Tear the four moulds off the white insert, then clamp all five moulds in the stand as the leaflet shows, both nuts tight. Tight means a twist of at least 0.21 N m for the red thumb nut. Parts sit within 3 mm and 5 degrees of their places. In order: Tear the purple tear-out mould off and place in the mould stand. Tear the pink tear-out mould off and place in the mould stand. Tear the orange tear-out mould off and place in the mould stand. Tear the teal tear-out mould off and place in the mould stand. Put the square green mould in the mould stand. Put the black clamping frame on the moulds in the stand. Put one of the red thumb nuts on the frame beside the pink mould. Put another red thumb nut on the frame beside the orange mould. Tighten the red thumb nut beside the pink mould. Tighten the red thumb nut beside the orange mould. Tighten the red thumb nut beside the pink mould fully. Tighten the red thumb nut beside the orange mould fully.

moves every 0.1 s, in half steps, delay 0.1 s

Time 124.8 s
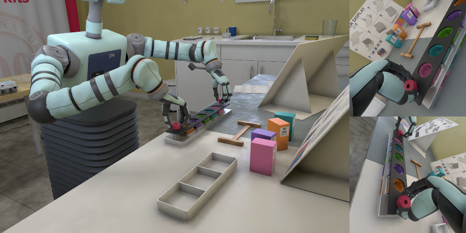C520 R499584457498600500599502514022t512523604i520557606m505558605e407558441 L543584521500600502462499592022t514476604i520443605m505440605e526552615

R498498503500612497500 L502496501498614503500t499490497
R500498503500614500500 L500496500499612502500
R500498503500614500500 L501496498499612502500
R500498503497614500500 L500496497499614502500
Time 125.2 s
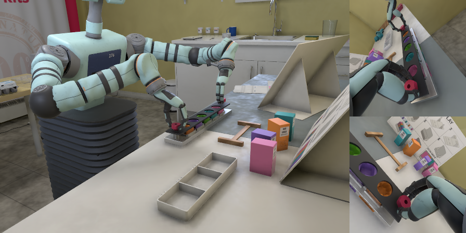C520 R499584458499600501574501433022t512523604i520557605m505558605e417553443 L543584521500600501546499589022t515477604i520444605m506441605e525553602

R500496500497604500500 L498496496499606502500
R500496500497564500500 L497496498500566500500t497489498m500503499
hold
L494496498503504500500
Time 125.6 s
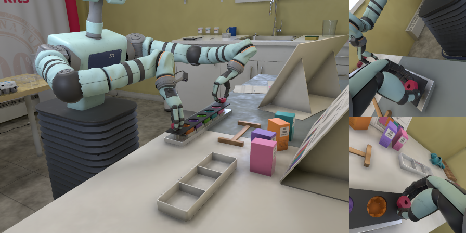C520 R499584458500600500522500402022t511522604i520557605m505557605e427546447 L544584521500600499589500546022t515477604i520444605m506442605e523549587

L495496497t496488497i500504499
hold
R497496500
Rt502509498i499496499m500496499 L495496497500498500500t496491497i500503499m500502499
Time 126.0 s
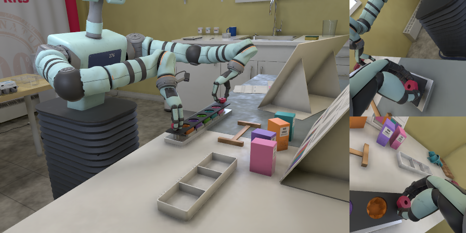C520 R499584458500600500522500402022t511522604i520557605m505557605e427546447 L544584521500600500589500545022t515478605i520444605m506442605e523549587

R497496500500492500500t501503500i500498500m500498500 L497496498500490500500t499497500i500501500m500501500
R498496499500480500500t500499500i500501500m500501500 L498496496502480501500t500501500i500499500m500499500
R498496499500468500500t500499500i500501500m500501500 L497496498502468501500t500502500i499499500m500499500
R497498500500454500500t499498500i500502500m500502500 L497498500500454500500t500502500i499498500m500498500
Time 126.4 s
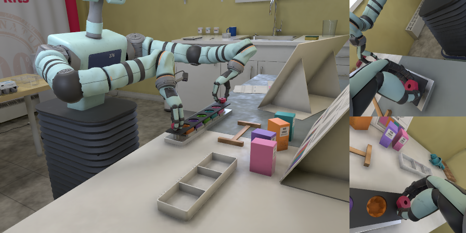C520 R499583457500600500532500405025t512520605i520558606m504558606e424549446 L544584521500600501584500555025t515479605i521443606m506441605e524550591

R496500502502426501500t499498500i500503500m500503500 L497498500500426500500t500502500i499497500m500497500
R496498502503400500500 L496496502500400500500t500502500i500497500
R496496499501390498500t500498500 L496494502498388499500m500499500
R496496499500386497500 L494496501497386500500t499501500e500502566
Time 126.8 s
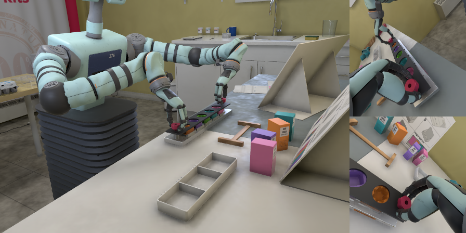C520 R499584458498600501581502442029t511519605i520560605m504561606e411556441 L544584521501600502536498593030t515482605i520440605m506438605e526553609

R497498498501386498500t501499500m501500500 L494498501497386500500i500499500
R497498498503386500500e494524505 L497498500497388500500t498500500
R500498497503386500500 L498498499497388500500
R500498500503388500500 L498498499500386500500
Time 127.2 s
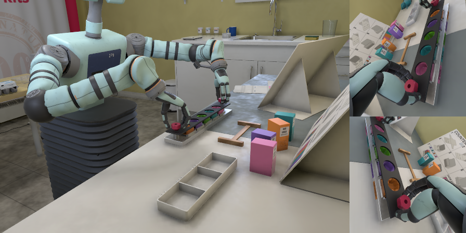C520 R498584457498600499597502525031t512518605i520561605m505561606e409560442 L544584521499600500452499588031t514482605i520439606m506438605e526549614

R500496500501388498500 L498496499500386500500
R499496502501386498500 L497494500501386498500
R499496502500386500500 L499496502501386498500
R499496502500394500500 L500496500502394497500
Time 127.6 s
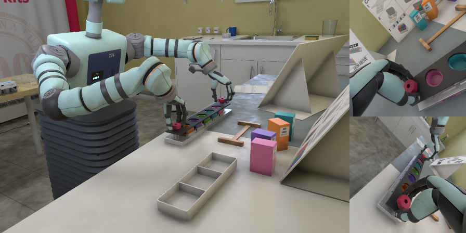C520 R499584456500600500543500590031t512518605i520561605m505561606e425556448 L544584520499600499402499519031t513482605i520439606m506438605e526542598

R499494502500436500500 L499494502504436498500
R499494502497478500500 L496492502504478498500
hold
hold
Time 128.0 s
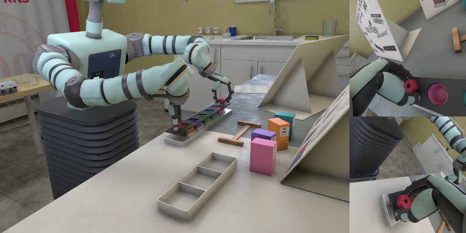C520 R499584456500600501504499600031t512518605i520561605m505561606e432552451 L544584520501600500402500479031t513482605i520439606m506438605e525538591

hold
hold
R496498502500510500500t500506500i500494500m500494500 L499498502499510502500t500494500i500506500m500505500
R495496504500522500500 L499498502499522502500
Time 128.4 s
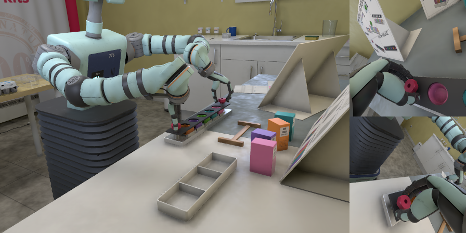C520 R499584456500600500505500600031t512518605i520561605m505561606e431552451 L544584520500600500402500480031t513482605i520439606m506438605e525538591

R496496502500532500500t500506500i500499500m500499500 L498496503500532500500t500494500i500506500m500502500
R497498500500546500500t501503499i499499499m500498498 L498496503500546500500t500497499i500501499
R497498500499574502500t501507498i499497499m500496498 L496498502500574500500t500493498i499503499m499503499
R498498503499600502500t502511496i499493498m499493497e428536470 L496498502500600500500t500488496i499505498m499506498
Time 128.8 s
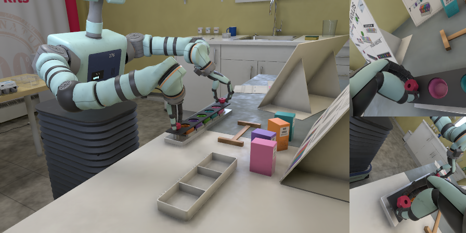C520 R499584456499600500536501593024t512522605i520559605m506559606e422557446 L544584520499600500401499512024t513478605i520442606m506440606e526544600

R498496503498612499500t501510497 L498498503497610500500
R498496503500614497500t502511497i499493498m500493498 L499496504497614500500t500489497i499507499m500507498
R499496502500614497500e452498485 L502496504499614502500
R499496502500614497500i499494499 L502496504499614502500t499489497
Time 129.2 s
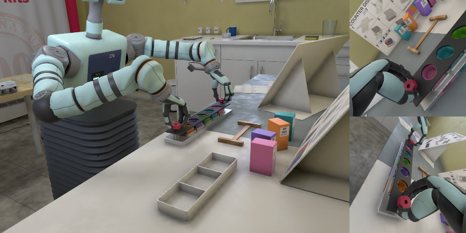C520 R499584457498600499594502535022t512523604i520557605m505558605e408559441 L544584520499600501443499582022t514477604i520443605m505441605e526550614

R498496503500614497500 L500498503497612500500
R498496503500614497500 L502498501497612500500
R500496503501614498500 L502498501499614502500
R502496501500614500500 L502498501499614502500
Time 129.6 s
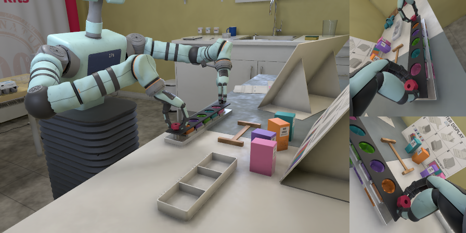C520 R499584457499600501587501451022t513523604i520558605m506558605e412554441 L544584521500600501525499597022t515477604i520444606m505442605e525554607

R502498501497616500500 L501498498499614502500
R502496501496606499500 L500496497500606500500
R500494500496566499500 L498496499500566500500t496489497
L497496498501524498500
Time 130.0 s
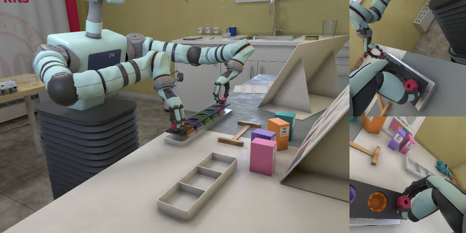C520 R499584458500600500526500403022t512522604i520557605m506558605e427545447 L544584521499600499587501550022t515477604i520444606m505442605e523549587

hold
hold
R500496500500490500500t501507498i499497499m500497499 L498496499502490501500t498493498i500503499m500503499
R500496500500480500500t500501500i500499500m500499500 L498496499502478501500t500499500i500501500m500501500
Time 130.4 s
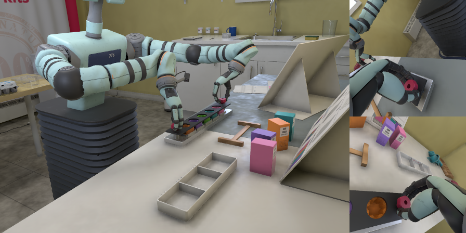C520 R499584457500600500523500403022t512522604i520557605m506557605e427545447 L544584521500600500589500546022t514477604i520444606m505442605e523548587

R497496500500468500500t500499500i500501500m500501500e480534493 L498498499500468500500t500501500i500499500m500499500
R497498500502454501500t500499500i500502500m500502500 L498498499500454500500t501501500i499498500m500499500
R497498500502428501500t500498500i500502500m500503500 L497496500500426500500t500502500i499497500m500498500
R496498502501402498500i500503500m500503500 L496496502500400500500t500502500i499497500m500497500
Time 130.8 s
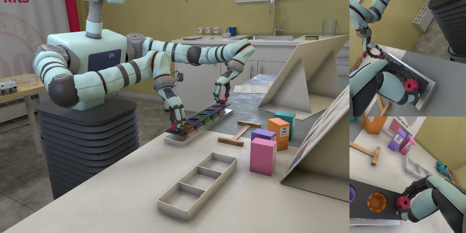C520 R499584457499600501552501414026t512520604i520558605m506559605e419553444 L545584521500600501570499571026t514480605i520442606m505441605e525552599

R494496501501388498500i500502500m500502500 L496496502499388502500t500502500m500498500
R496496499501386498500t500499500 L494496501497386500500i500498500
R497498498501386498500i500501500 L494496501497386500500
R498498499501386498500 L496498499499388502500t499501500e502482514
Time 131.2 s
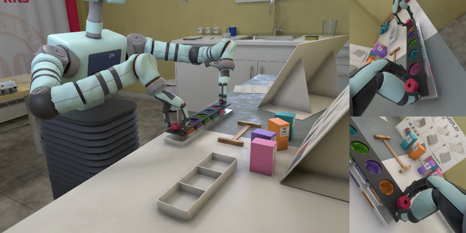C520 R499584457498600500598502482030t512518604i520560605m506561605e407558441 L544584521500600501493499600030t514481605i519439606m505438605e526551615

R498498499503388500500 L497498498499388502500
R498498499503388500500 L498496499500386500500i501500500
R500496500503386500500 L498496499501386498500
R499496502503386500500 L497496500501386498500
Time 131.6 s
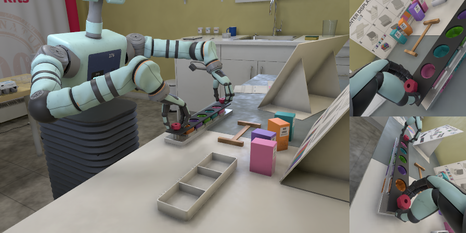C520 R499584456499600500577501563031t512518604i520561605m506561605e415559444 L544584520498600500419499559031t513482605i520438606m505438605e527546607

R499496502500386500500 L499496502501386498500
R499496502500394500500 L500494500502394497500
R498494503500436500500 L499492502502434497500
R498494503497478500500
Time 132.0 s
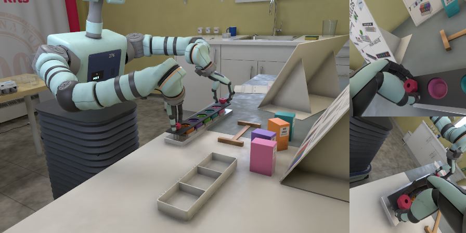C520 R499584456500600502509498600031t512518604i520561605m506561605e431552451 L545584520500600498401499483031t513482605i520438606m505438605e525538591

hold
hold
L499498502
hold
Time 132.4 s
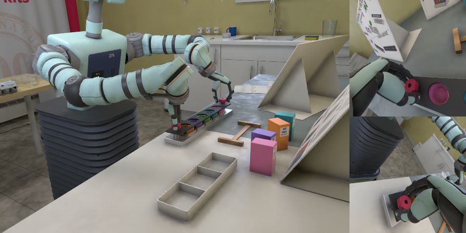C520 R499584456500600500504500600031t512518604i520561605m506561605e432552451 L545584520500600499402500479031t513482605i520438606m505438605e525537591

L499498502
hold
L498498503
hold
hold
